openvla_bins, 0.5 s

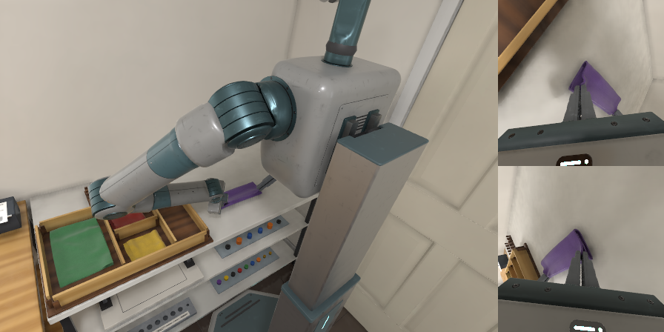R 55 106 1343, -71 59 39, 70 65 29, 4. L -125 167 1214, 3 32 95, 12 -94 31, 3. Base. Camera 855, 12 -82 -56

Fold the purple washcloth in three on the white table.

128 128 128 127 129 128 12 128 128 128 128 128 128 11 128 128 128
